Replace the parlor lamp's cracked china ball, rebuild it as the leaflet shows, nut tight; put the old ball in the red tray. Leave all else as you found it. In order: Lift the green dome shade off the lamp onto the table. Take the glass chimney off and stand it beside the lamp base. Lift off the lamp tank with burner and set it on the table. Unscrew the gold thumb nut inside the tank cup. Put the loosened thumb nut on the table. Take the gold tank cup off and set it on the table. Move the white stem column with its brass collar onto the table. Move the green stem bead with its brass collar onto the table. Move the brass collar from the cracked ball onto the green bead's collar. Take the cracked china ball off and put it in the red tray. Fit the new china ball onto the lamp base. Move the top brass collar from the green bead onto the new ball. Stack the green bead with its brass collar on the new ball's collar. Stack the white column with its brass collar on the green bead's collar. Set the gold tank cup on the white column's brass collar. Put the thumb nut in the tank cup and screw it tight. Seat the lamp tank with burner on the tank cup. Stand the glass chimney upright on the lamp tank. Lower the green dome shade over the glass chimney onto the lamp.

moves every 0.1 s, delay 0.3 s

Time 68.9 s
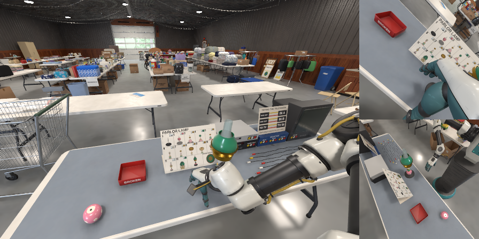C528 R520633341500600500460500592096t515488623i521606624m504606625r487607622l472604602e596540306

R516456533510510495500
R519455532509511496500
R522454530508511496500
R524454529508511496500
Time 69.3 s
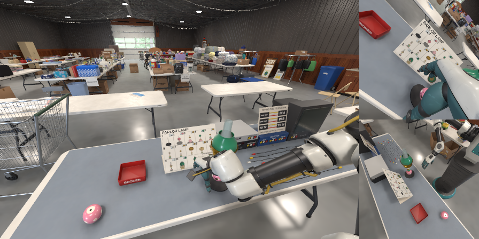C528 R525622352505599510469492595096t515488623i521606624m504606625r487607622l472604602e597537303

R526454526507511496500
R528455524506511497500
R531455523505511499500
R534456523505512500500
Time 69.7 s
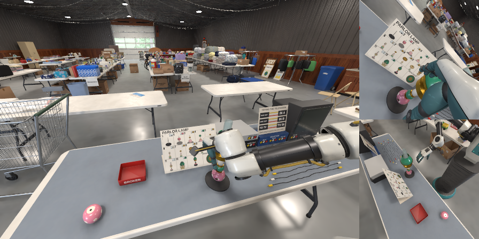C528 R534604365512597520482483597096t515488623i521606624m504606625r487607622l472604602e600533297

R537459522503512501500
R540461521502511502500
R543465521501510504500
R546470521500510506500
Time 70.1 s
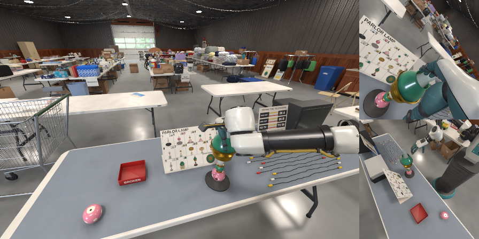C528 R548587374517596524497476597096t515488623i521606624m504606625r487607622l472604602e605533291

R551477522499510508500
R554484522497509510500
R556494521496508512500
R556502520496507513500
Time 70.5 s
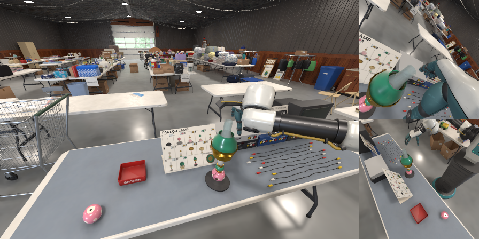C528 R563576382514596522511476597096t515488623i521606624m504606625r487607622l472604602e609540287

R553513518495505515500
R548522517494502517500
R538529514494500518500
R530531512495498518500
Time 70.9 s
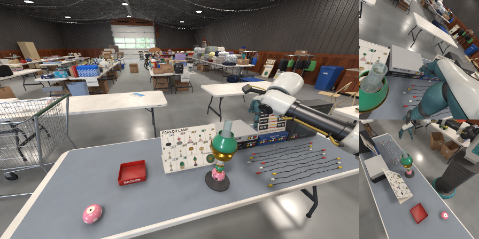C528 R587573391498599516526485596096t515488623i521606624m504606625r487607622l472604602e612553287

R517530510497496518500
R505530509498494518500
R496525507499492517500
R488521507500491517500
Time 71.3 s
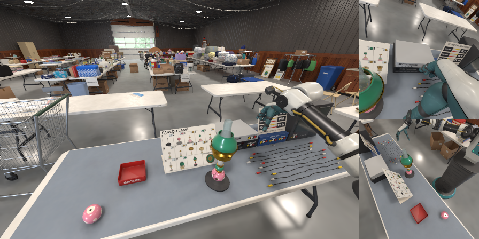C528 R600583395476597508527498596096t515488623i521606624m504606625r487607622l472604602e609567292

R482515507501490517500
R477510507502489516500
R473503507504489516500
R472499506505489515500
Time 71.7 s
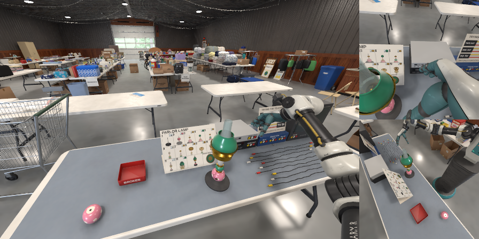C528 R598595399450587502514506599096t515488623i521606624m504606625r487607622l472604602e604577298

R477496504505491512500
R483495502503494507500
R491495499502497504500
R496497498
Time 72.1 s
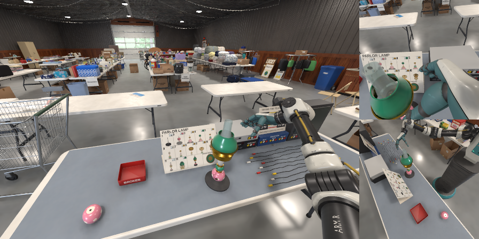C528 R588596402433574497498503600096t515488623i521606624m504606625r487607622l472604602e597581304

hold
hold
hold
hold
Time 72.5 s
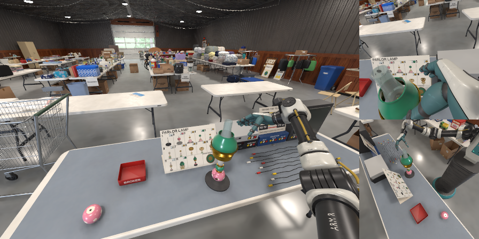C528 R584595403429570496494500600096t515488623i521606624m504606625r487607622l472604602e595581306

hold
R498497496
hold
R498497496
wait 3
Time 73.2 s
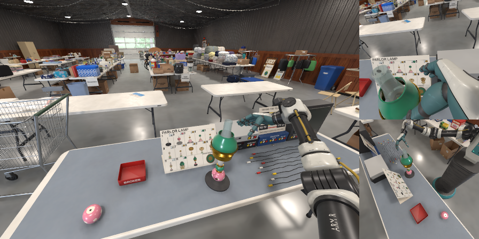C528 R584595403429571496494500600096t515488623i521606624m504606625r487607622l472604602e595581306

Rm500498500
Ri498500500m500481499r500489501l500498501
Ri496500500m500456485r500458494l502476507
Ri495500500m502445462r502437467l506446496
Rm502460457r503450448l507439468
Ri498500500m502483470l505462455
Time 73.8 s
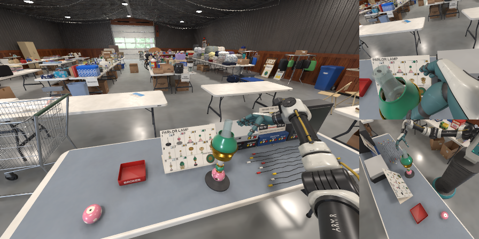C528 R584595403429570496494500600096t515488623i521606624m504604625r487606622l472604602e596581306

Rl501489465
Rm500499494l500500486
Rt500501500i500499500m500500495r500501495l500502494
R493499499t500505501i500495501
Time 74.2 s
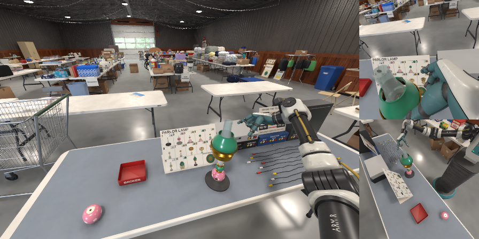C528 R584595403429570496494500600071t515488623i516604624m506544582r490540575l479537576e596581306

R485501501t500519504i500482504m500500497r500500496l501501497
R476506501t500501500i500501500m500500499r500500499l500500499
R470511500t500496499i500505499
R467515498t500491498m500500501
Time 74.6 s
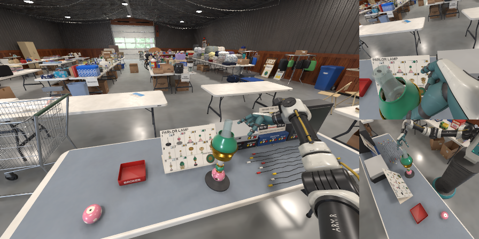C528 R584595403429570496494500600070t515489623i515604624m506543575r490540568l478539561e596581305

R467516496
R471514496
R476511497
R484507498
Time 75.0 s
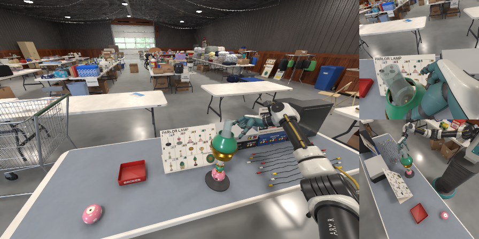C528 R573600403429571496494500600067t515491624i515603625m506543574r490540566l478539559e596586303

R492503498
hold
hold
hold
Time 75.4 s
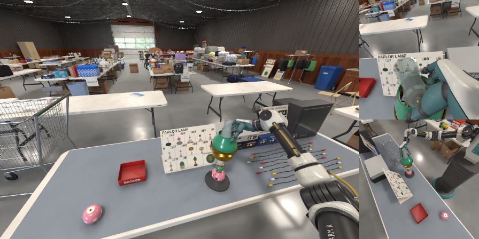C528 R565604403429570496494500600068t515490624i515603625m506543574r490540566l478539559e596590301

R499498498500500499500
R499497499
hold
hold
hold
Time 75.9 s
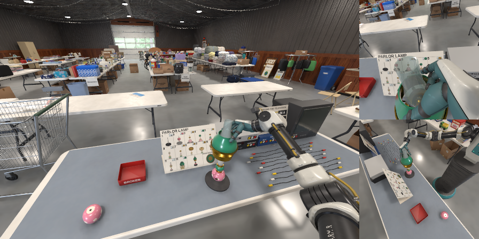C528 R564605403430571496494500600068t515490624i515603625m506543574r490540566l478539559e596590301

Rt500509501i500493501
Rt500514501i500488501
Rt500513500i500488500
Rt500504501i500496501m500500499r500500499
Rt500512502i500488502m500500497r500500497l501500498
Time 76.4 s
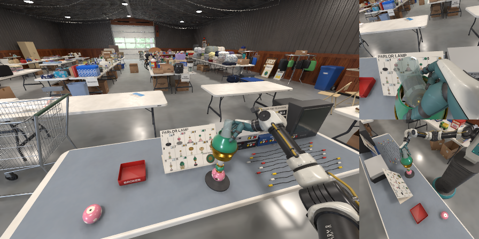C528 R564605403430571496494500600060t515495625i515598626m506543574r490540566l478539559e596590301

Rt501521501i501478501
R499496498t501522500i501478500m500500497r500500497l501501497
R499487498m500500497r500500497
R499474498m500500497r500500497l501500498
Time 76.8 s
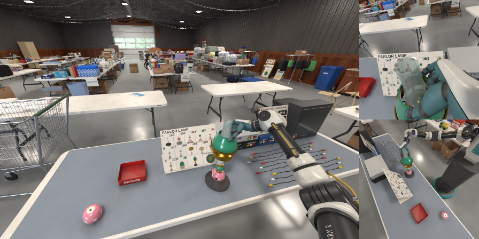C528 R564605403430571496494500600052t515501625i515593626m506543572r490540564l479539558e596590301

R499458499m500500497r500500497l500500498
R499446498m500500497r500500497l500500498
R499439498
R499437498m500500497r500501498l500501498
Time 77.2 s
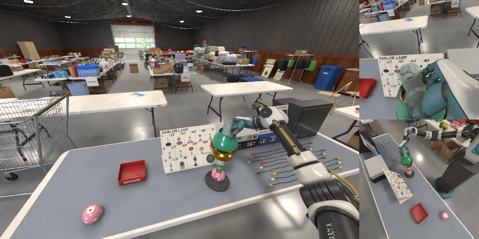C528 R564601403430571496494500600051t514502625i515592626m506544569r490540561l479540556e596589302

R499438498
R498440498
R494445497m500501498r499501499l500501498
R486453495500499500500
